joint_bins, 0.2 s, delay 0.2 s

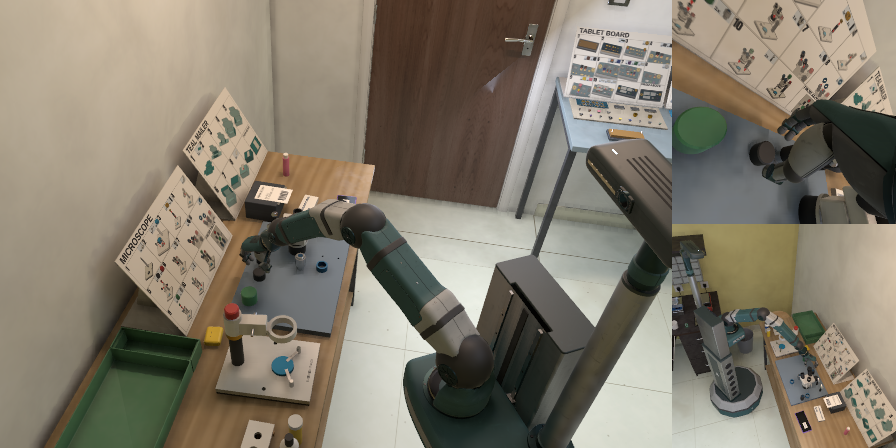R joints 67 57 76 9 -16, 344 -645 76, -14 -10 -99, 59 -81 0, 53, tips 15 13 125, 24 81 126, 7 80 125. Torso joints 660. Base. Camera 571 571 1321, -27 -70 -66, -94 33 4

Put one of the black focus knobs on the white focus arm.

128 128 128 128 128 139 128 128 128 128 128 128 128 128 128 128 128 128 128
